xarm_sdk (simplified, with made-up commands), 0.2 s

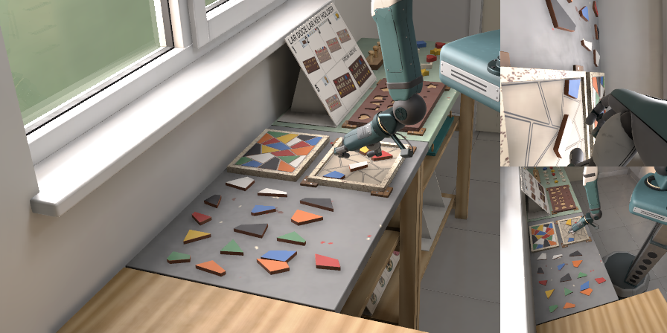R 482 193 43, 56 -25 -79, 41 91 0, 26, tips 16 18 106, 16 76 108, 6 44 74. Base. Camera -1030 974 866, 85 -28 -44, -34 -94 -8
arm.set_servo_cartesian([482.3, 192.8, 42.8, -179.7, 37.9, 156.2])
arm.set_gripper_position(235)
arm.move_thumb(16.3, 18.2, 106.5)
arm.move_index(16.1, 75.6, 107.9)
arm.move_middle(6.4, 43.7, 74.0)
base.move(0.0, 0.0, 0.0)

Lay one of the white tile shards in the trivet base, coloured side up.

arm.set_servo_cartesian([482.6, 192.5, 40.6, -179.4, 42.9, 159.4])
arm.move_thumb(15.8, 18.2, 106.3)
arm.move_index(16.0, 75.6, 107.9)
arm.move_middle(6.4, 43.7, 73.6)
base.move(0.1, 0.0, 0.0)
